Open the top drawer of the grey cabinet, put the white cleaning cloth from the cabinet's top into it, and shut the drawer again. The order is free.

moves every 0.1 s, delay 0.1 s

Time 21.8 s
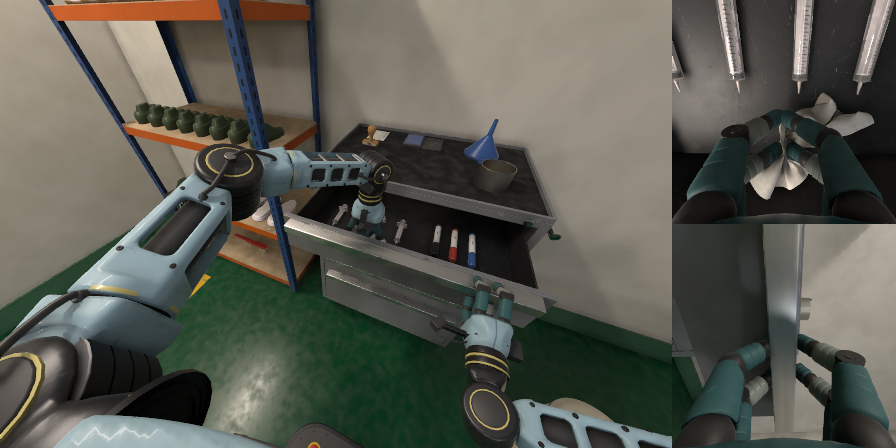C543 R576605312541499591499400499007t519493630i519517630m481517630r481493630e616575232 L520620365500600500591500459000t519502632i519493633m481492625r481510626e457549324

hold
hold
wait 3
L500499500
L501499500
hold
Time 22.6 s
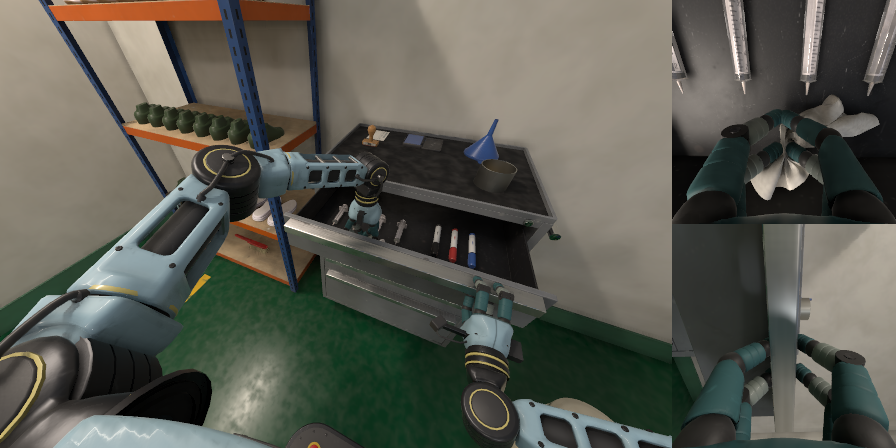C543 R576605312542499591499400499007t519493630i519517630m481517630r481493630e616575232 L519621366500600500591500459000t519502632i519493633m481492625r481510626e457549324

hold
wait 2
L499500499t500481488i500534477m500499500r500499500
Lt500506499i500507494m500484505r500515505
L499501499t500531502i500473500m500466507r500532506
Lt500542500i500458499m500462505r500537505
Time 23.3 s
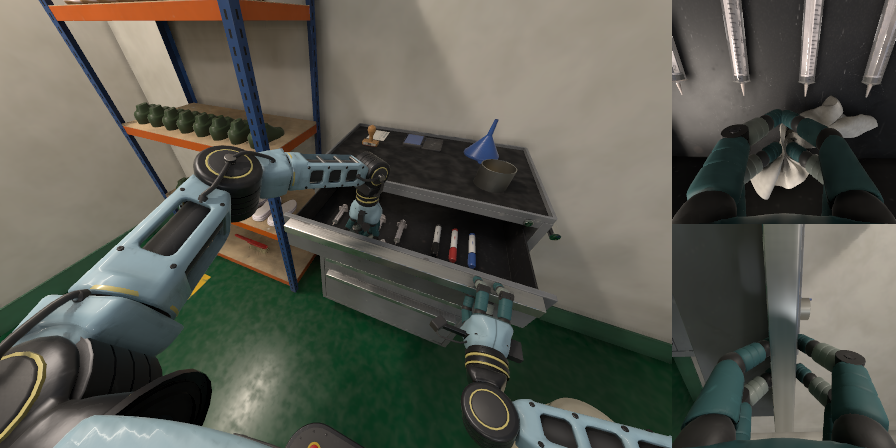C543 R576605312542499591499400499007t519493630i519517630m481517630r481493630e616575232 L519621366500600500591500459000t519507631i519494632m481485628r481515628e457549324

hold
L499499499t500521497
L499497499i500489498r500506499
L499494499t500504499
L499489499
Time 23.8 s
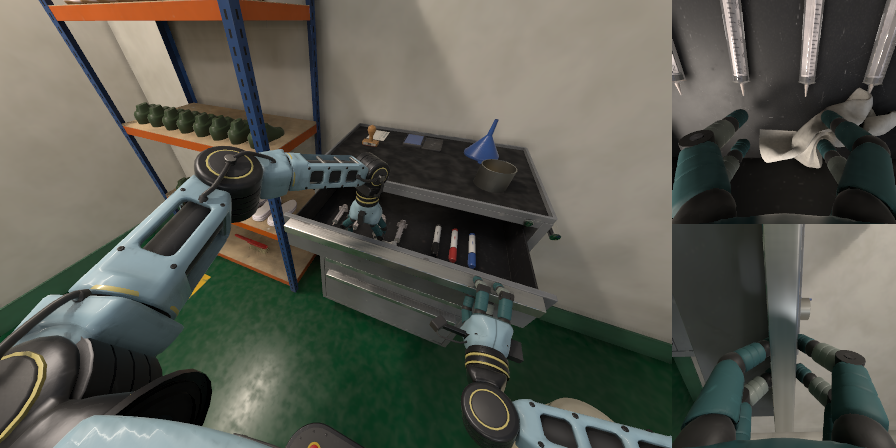C543 R576605312542499591499400499007t519493630i519517630m481517630r481493630e616575232 L519621366500600500591500459079t519548631i519453632m481452631r481548631e457549324

L499483499
L499473499e500487498
L499462499e499481496
L499450499
L499440499
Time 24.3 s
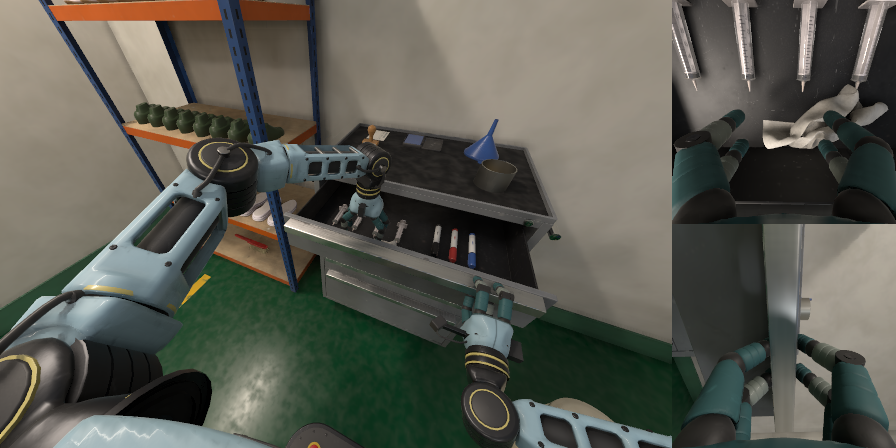C543 R576605312542499591499400499007t519493630i519517630m481517630r481493630e616575232 L519612366500600500591500459081t519549631i519451631m481451631r481548631e456543323

L499434499
L499432499
L499436498
L499443498
L499454498
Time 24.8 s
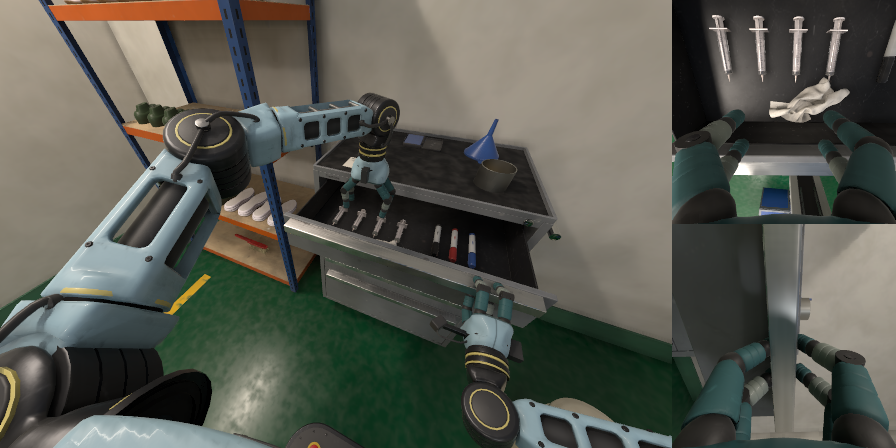C543 R576605312542499591499400499007t519493630i519517630m481517630r481493630e616575232 L519586366500600500591500459081t519549631i519451631m481451631r481548631e457533320

L499465498
L499478499
hold
hold
hold
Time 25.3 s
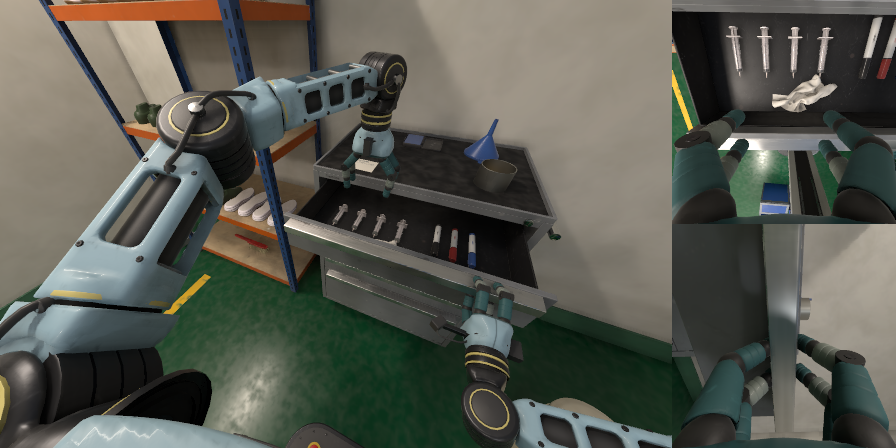C543 R576605312542499591499400499007t519493630i519517630m481517630r481493630e616575232 L519574366500600500591500459081t519549631i519451631m481451631r481548631e460530319

hold
hold
hold
L498500498
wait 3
R500500501t500507497i500485494m500485494r500511495
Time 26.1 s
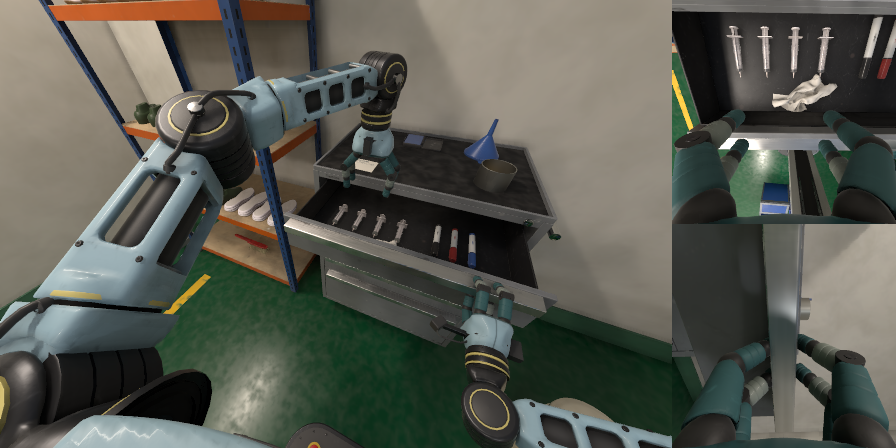C543 R576605312542499591499400499007t519493630i519517630m481517630r481493630e616575232 L519575366500600500591500459081t519549631i519451631m481451631r481548631e459530319

R502500506t500502499i500495498m500495498r500504498
R506500514t500499500i500501500m500501500r500499500
R511500525499500500500t500497500i500503500m500503500r500497500 L499500500
R516500537500500500500t500495500i500505500m500505500r500495500
R521500547t500480501i500518500m500518500r500477501
R524500553501500500500t500468501i500524500m500524500r500463500
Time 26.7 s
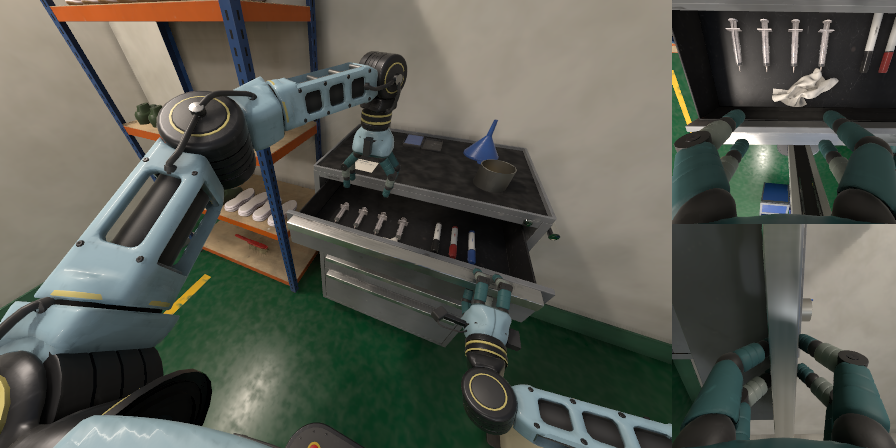C543 R579605320541499591499400499013t519492629i519521630m481521630r481492629e616574234 L519574366500600500591500459081t519549631i519451631m481451631r481548631e460531319

R526499556t500467500i500516500m500517500r500461499e493494518
R526499556501500500500t500469497i500505500m500505500r500468497e491494521
R526499555t500478497r500487499
R524499552501500499500r500505501
R522498548t500498501i500498500m500497500r500507502
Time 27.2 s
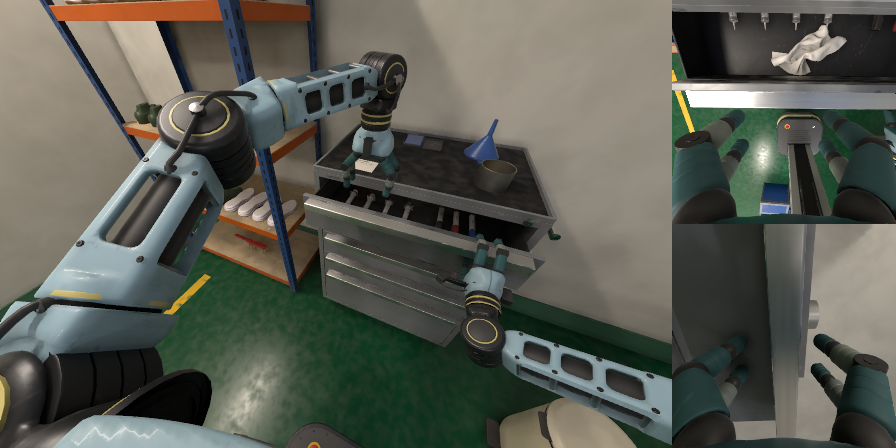C543 R589605342542497591499400497073t519449628i519538631m481538631r481451628e612573242 L519575366500600500591500459081t519549631i519451631m481451631r481548631e460530319

R519499542t500515503i500490499m500490499r500516502
R516498536t500523502i500482497m500482497r500522500
R513498529t500522501i500480497m500481497r500524499e489498516
R511498523t500517499i500487498m500487498r500520498
R508498518t500507500i500499500m500499500r500508499
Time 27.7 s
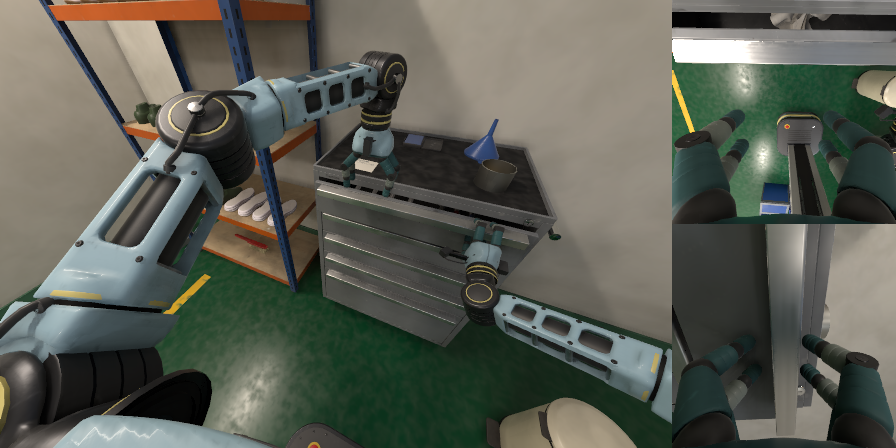C543 R596605358542497591498400497036t519468630i519521629m481521629r481474630e607573248 L519574366500600500591500459081t519549631i519451631m481451631r481548631e459530319

R507499514t500492502i500519503m500519503r500487502
R505500511t500488502i500523503m500523503
R504500507t500486502i500516502m500516502
R501500504t500495500i500506500m500505500
R501499502501500500500t500499500i500500499
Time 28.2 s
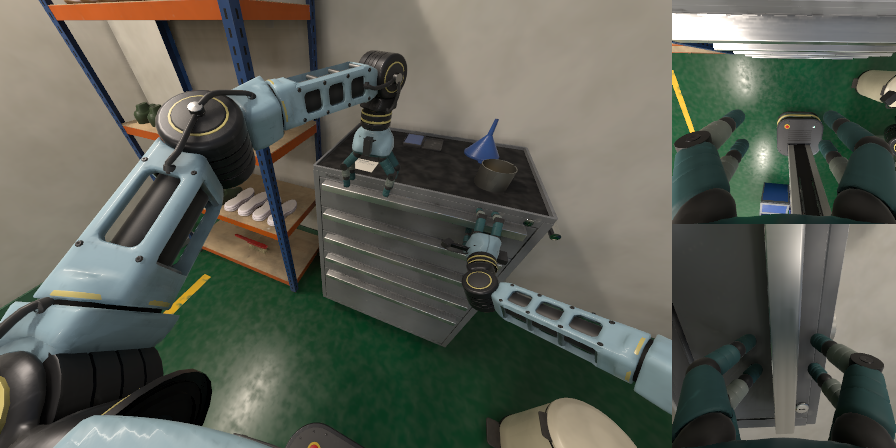C543 R599605363541497591498400497060t518462632i519538632m481538631r481465631e605573250 L519574366500600500591500459081t519549631i519451631m481451631r481548631e459530319

hold
R500500501t500501500i500499500
R498499496
R495499490r500498500
R490499478t500501500
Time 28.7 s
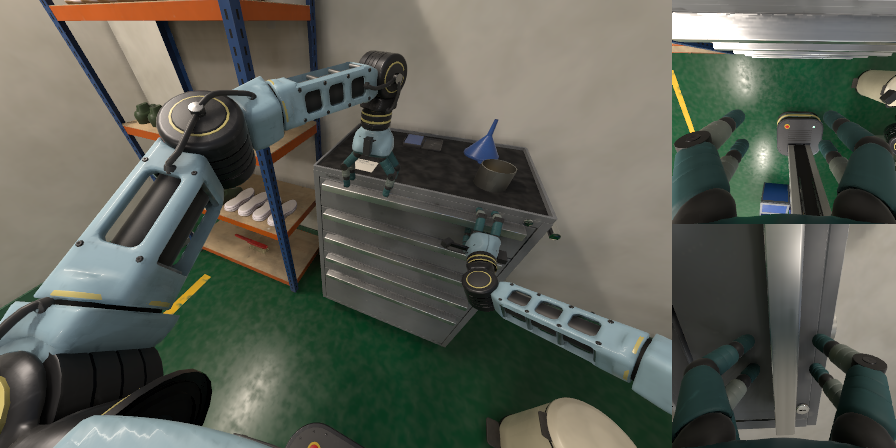C543 R599605363541497591499400497059t518462631i519537631m481537631r481464631e606573250 L519574366500600500591500459081t519549631i519451631m481451631r481548631e460530319

R485499466r500499500e512498485
R482498458e514498482
R480499455e513498482
R482500460
R485500468
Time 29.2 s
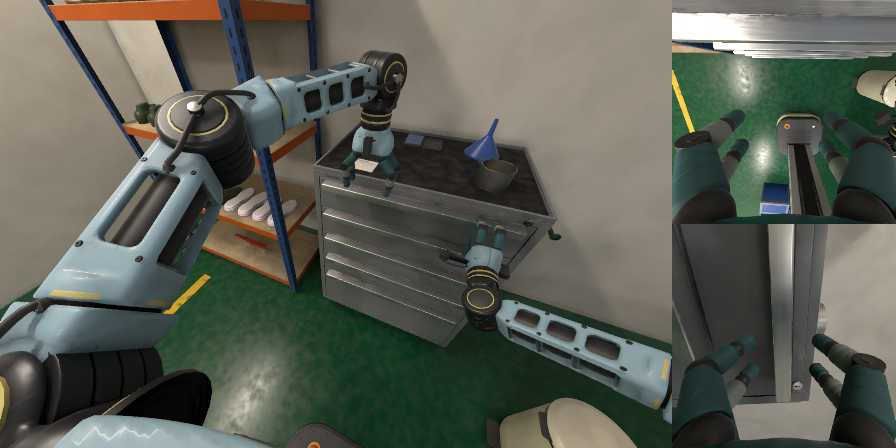C543 R593605349541496591498400497058t518463631i519537631m481537631r481463631e611572243 L519574366500600500591500459081t519549631i519451631m481451631r481548631e459530319

R490500480
R495500489
hold
hold
hold
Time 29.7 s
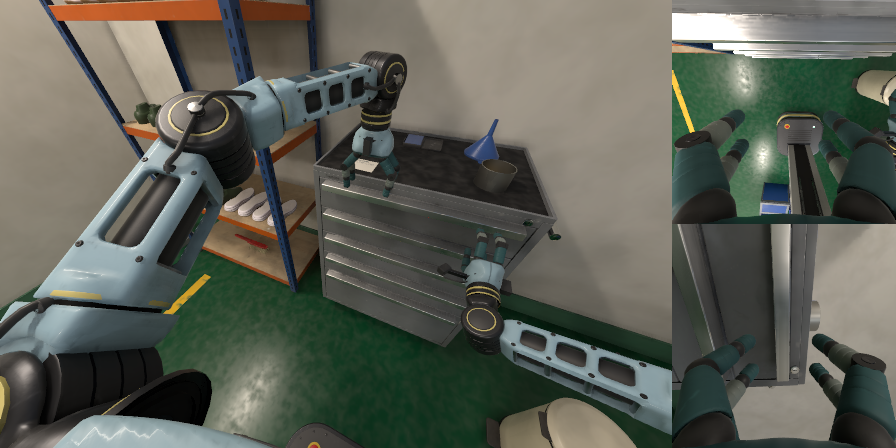C543 R590605343542496591498400496058t518463631i519537631m481537631r481463631e612573241 L519575366500600500591500459081t519549631i519451631m481451631r481548631e459530319

hold
hold
hold
hold
hold
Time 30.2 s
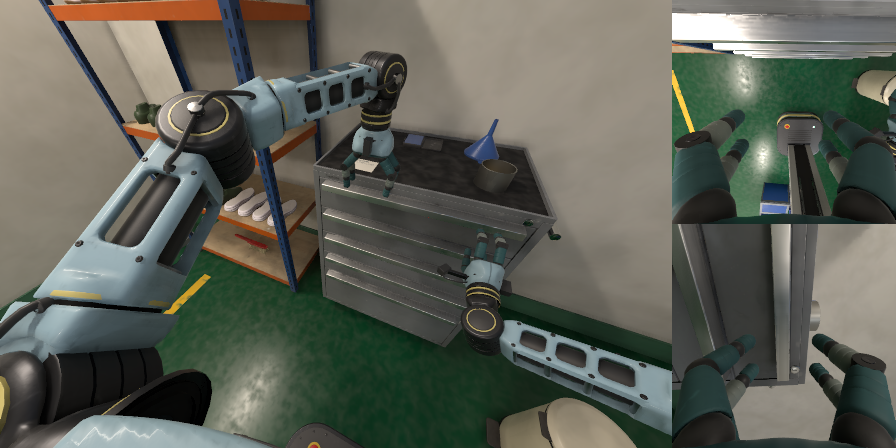C543 R590605343542496591498400496058t518463631i519537631m481537631r481463631e612573241 L519575366500600500591500459081t519549631i519451631m481451631r481548631e459530319

hold
hold
hold
hold
hold
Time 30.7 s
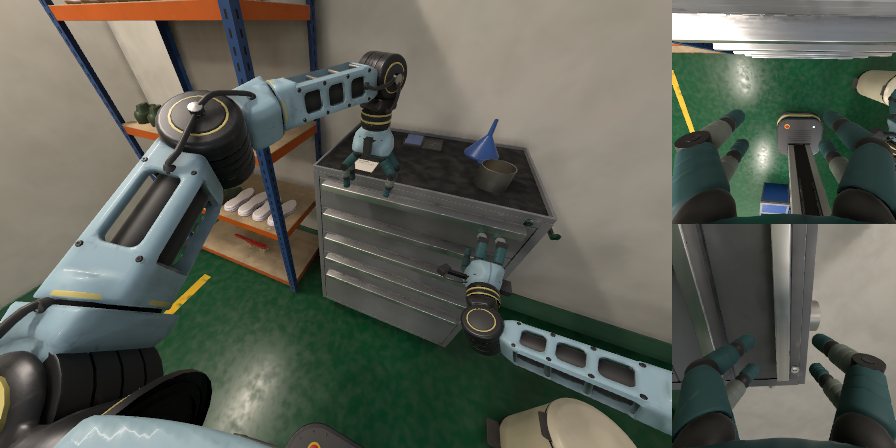C543 R590605343542496591498400496058t518463631i519537631m481537631r481463631e612573241 L519575366500600500591500459081t519549631i519451631m481451631r481548631e459530319

done
